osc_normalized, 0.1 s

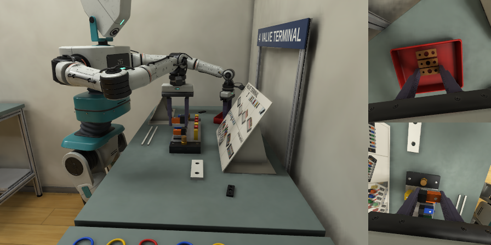R 454 -92 126, 0 0 -100, -98 -19 0, 56. L 621 370 19, 0 0 -100, -24 -97 0, 55. Base. Camera 731 -1028 454, -25 92 -32, 97 26 -1

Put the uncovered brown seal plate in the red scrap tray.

[0.000, 0.000, 0.000, 0.000, 0.000, 0.000, 0.29, 0.000, 0.000, 0.000, 0.000, 0.000, 0.000, -0.13, 0.000, 0.000, 0.000]
